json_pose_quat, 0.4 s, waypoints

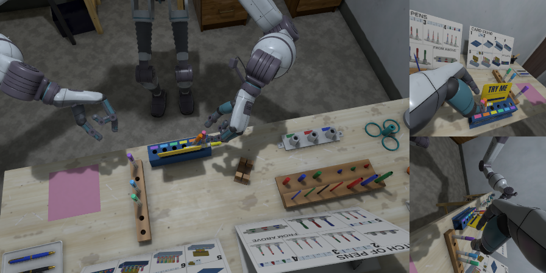R 724 -89 185, 60 37 -71, -52 85 1, 16, tips 21 32 153, 23 84 155, 9 54 93. L 709 234 152, 7 -71 -70, -98 -17 8, 13, tips 21 -34 154, 23 -82 155, 9 -54 93. Base. Camera 1138 203 987, -44 1 -90, 1 100 1
{"right": {"position": [0.724, -0.089, 0.185], "rotation": [0.366, -0.250, 0.890, 0.107], "gripper": 0.016, "thumb": [0.021, 0.032, 0.153], "index": [0.023, 0.084, 0.155], "middle": [0.009, 0.054, 0.093]}, "left": {"position": [0.709, 0.234, 0.152], "rotation": [0.275, 0.716, -0.582, 0.271], "gripper": 0.013, "thumb": [0.021, -0.034, 0.154], "index": [0.023, -0.082, 0.155], "middle": [0.009, -0.054, 0.093]}, "base": [0.000, 0.000, 0.000]}

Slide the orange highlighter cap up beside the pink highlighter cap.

{"right": {"position": [0.724, -0.089, 0.186], "rotation": [0.366, -0.250, 0.890, 0.105], "gripper": 0.017, "thumb": [0.021, 0.032, 0.154]}, "left": {"position": [0.713, 0.201, 0.117], "rotation": [0.281, 0.714, -0.580, 0.272], "gripper": 0.014, "index": [0.023, -0.081, 0.155], "middle": [0.008, -0.054, 0.092]}}
